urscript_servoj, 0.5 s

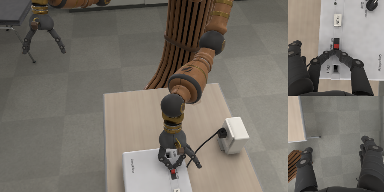R joints 34 7 89 18 -101 49, 684 -244 993, 36 18 -91, 68 -72 13, 126, tips 0 -75 145, 23 74 147, 0 74 147, -23 74 147. L joints 34 12 59 -7 -71 131, 715 433 838, 35 32 -88, 70 -71 2, 0, tips 0 7 144, 23 -91 138, 0 -7 146, -23 -90 138. Torso joints 809. Camera 1059 573 1678, -49 -38 -78, -61 79 0
servoj([0.6019, 0.1241, 1.5467, 0.3097, -1.7706, 0.8541]) # right
rq_move(0) # right
set_thumb([0.000, -0.075, 0.145]) # right
set_index([0.023, 0.074, 0.147]) # right
set_middle([0.000, 0.074, 0.147]) # right
set_ring([-0.023, 0.074, 0.147]) # right
servoj([0.6003, 0.2180, 1.0301, -0.1198, -1.2439, 2.2796]) # left
rq_move(255) # left
set_thumb([0.000, 0.007, 0.144]) # left
set_index([0.023, -0.091, 0.138]) # left
set_middle([0.000, -0.007, 0.146]) # left
set_ring([-0.023, -0.090, 0.138]) # left
set_torso([0.809])

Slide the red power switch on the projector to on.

servoj([0.6026, 0.1237, 1.5456, 0.3091, -1.7704, 0.8538]) # right
servoj([0.6474, 0.2278, 0.9452, -0.1141, -1.2046, 2.2697]) # left
set_thumb([0.000, -0.002, 0.140]) # left
set_index([0.023, -0.085, 0.142]) # left
set_middle([0.000, 0.007, 0.140]) # left
set_ring([-0.023, -0.083, 0.142]) # left
